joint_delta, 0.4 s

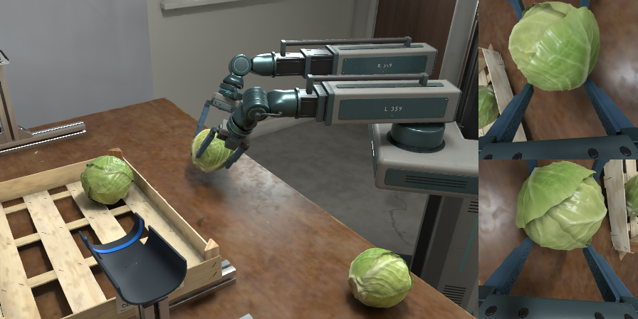R joints -19 63 71 24 -66 80, 621 121 92, 27 49 -83, 85 28 44, 80. L joints 15 1 26 22 -64 84, 585 229 91, 51 -22 -83, -85 -29 -44, 80. Torso joints 561. Camera 309 1359 752, 15 -85 -50, -98 -19 1

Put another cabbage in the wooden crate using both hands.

R496501501511494499500 L496502501512494496500 T549
